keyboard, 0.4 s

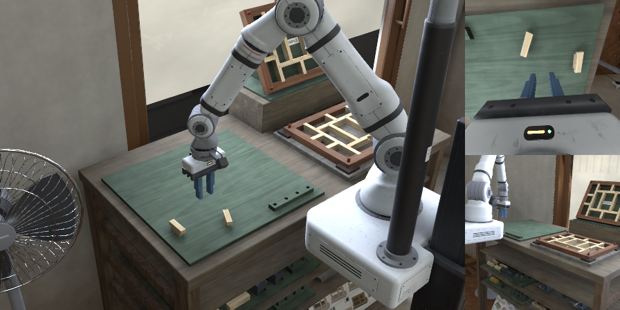R -64 895 1196, 0 100 1, -77 1 -64, 26. Camera 996, 1 54 84, 100 -1 0

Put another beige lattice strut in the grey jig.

> a60 f13 s53
